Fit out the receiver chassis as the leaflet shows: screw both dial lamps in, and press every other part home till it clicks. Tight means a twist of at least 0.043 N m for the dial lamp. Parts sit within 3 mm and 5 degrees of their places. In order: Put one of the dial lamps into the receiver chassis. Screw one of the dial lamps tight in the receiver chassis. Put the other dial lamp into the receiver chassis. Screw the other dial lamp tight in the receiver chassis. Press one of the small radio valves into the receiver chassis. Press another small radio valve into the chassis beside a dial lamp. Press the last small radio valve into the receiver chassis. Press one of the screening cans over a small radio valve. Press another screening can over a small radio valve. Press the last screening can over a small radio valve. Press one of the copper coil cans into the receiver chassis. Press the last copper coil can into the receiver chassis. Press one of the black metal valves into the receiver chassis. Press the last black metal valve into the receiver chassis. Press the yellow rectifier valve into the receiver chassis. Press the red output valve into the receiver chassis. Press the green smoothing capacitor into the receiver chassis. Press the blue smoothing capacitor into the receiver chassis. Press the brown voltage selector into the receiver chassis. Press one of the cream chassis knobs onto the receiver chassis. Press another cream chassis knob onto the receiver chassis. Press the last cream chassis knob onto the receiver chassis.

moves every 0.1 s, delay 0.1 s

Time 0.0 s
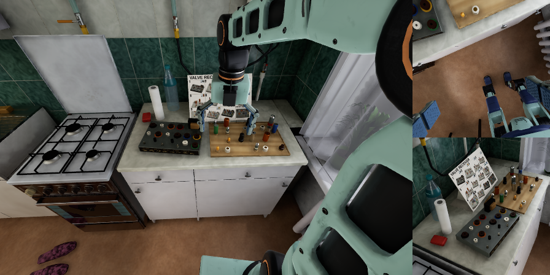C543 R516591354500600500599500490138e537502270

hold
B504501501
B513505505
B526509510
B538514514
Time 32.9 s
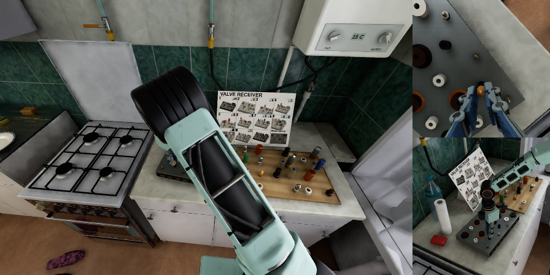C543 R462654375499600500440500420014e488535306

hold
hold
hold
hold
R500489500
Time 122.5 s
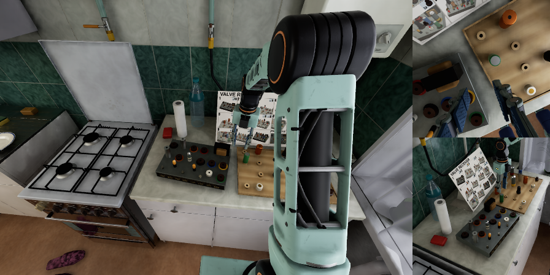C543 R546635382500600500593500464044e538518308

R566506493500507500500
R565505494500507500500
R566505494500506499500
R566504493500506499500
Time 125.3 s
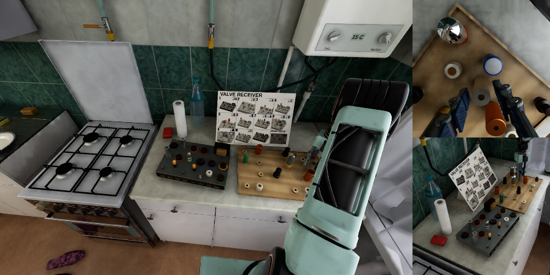C543 R629661373500600500575500434044e577544320

hold
hold
hold
hold
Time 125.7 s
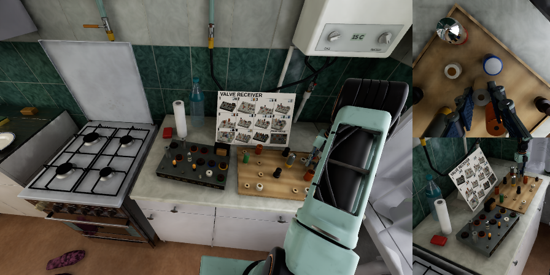C543 R629661373500600500575500433026e577544320

R500500500500500500492
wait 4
R500490500
R499479500
R496468500500498500500
R490462501500497500500
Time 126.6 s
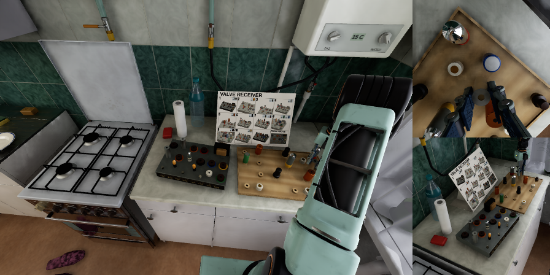C543 R628655373500600500575500434026e576541319

R478457502500496500500
R465455501500494500500
R454461503500494500500
R447470506499494501500
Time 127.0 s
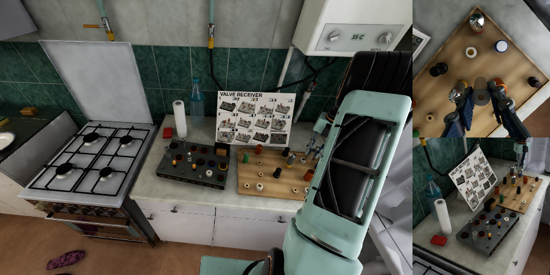C543 R617637374501600501579500439026e568530313

R445478506499494501500
R443482506499494501500
R443487504499494501500
R442491504499494501500
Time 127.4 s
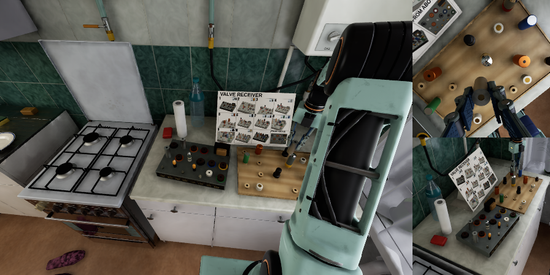C543 R589627377500600500585500448026e552518306

R440494503500494500500
R438495503500494500500
R438497504500494501500
R439499505499494501500
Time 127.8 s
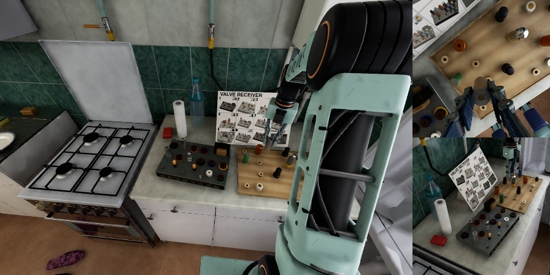C543 R563624378500600500590500456026e542514302

R438501505499494500500
R436502504500494500500
R438503504500495501500
R441503504500495501500
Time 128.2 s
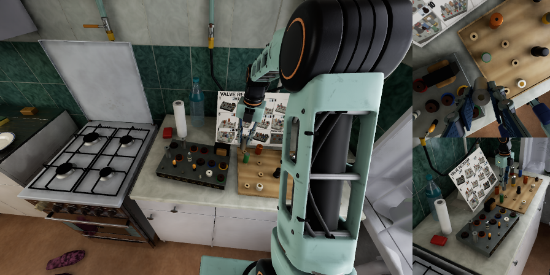C543 R535625380501600500593499464026e534514302

R440504505500494501500
R438503506500494501500
R438505505500494501500
R439507504501494501500
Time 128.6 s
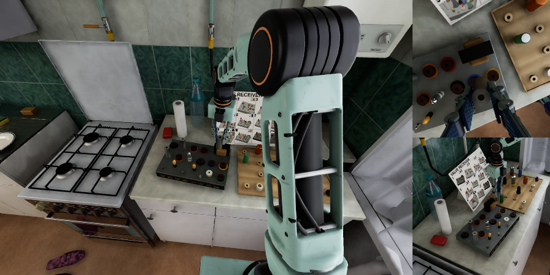C543 R512626382500600499596500471026e527516305

R442508503501494500500e473511508
R446508503501494500500
R455511503500494501500
R466513502500494501500
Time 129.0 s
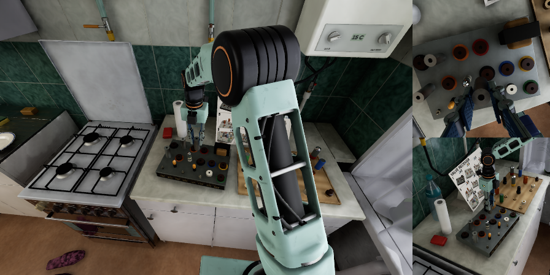C543 R487630383500600500598500480026e516522309

R480513502501495501500
R491511501501497501500
R497506500500498501500
hold
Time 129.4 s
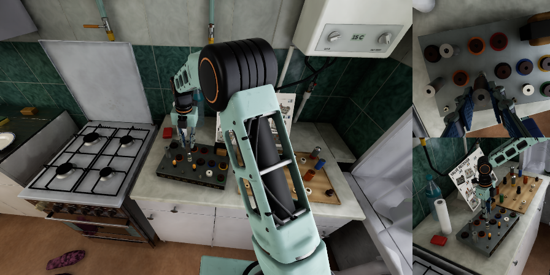C543 R479636384500600500599500486026e511526312

hold
hold
R502502500500500499500
R502505500
R501512500
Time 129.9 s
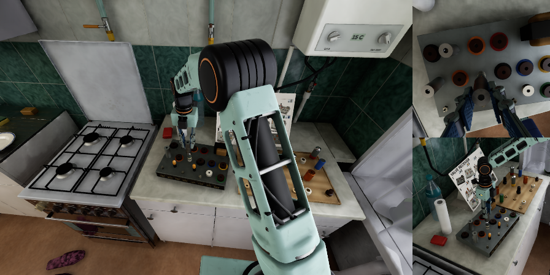C543 R480637384500600500599500487026e511526312

R500519500
R500522500
R500521500
R500516500
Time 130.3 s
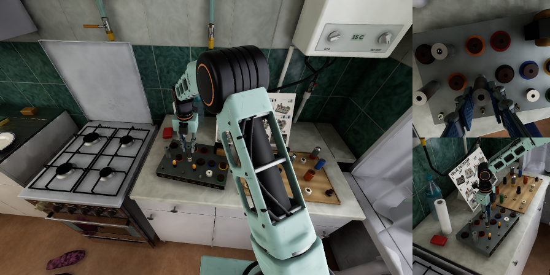C543 R480646384500600500599500487026e510530315

R500509500
R501504500
hold
R500500500
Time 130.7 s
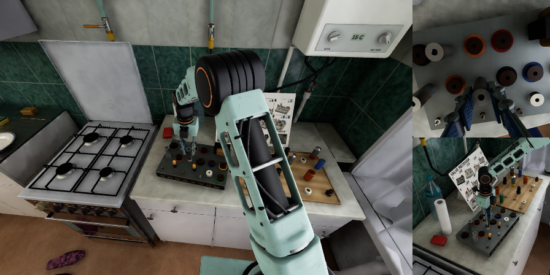C543 R480648384500600500599500487026e509531316

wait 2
R500501500
R500503500
R500504500
R500504500
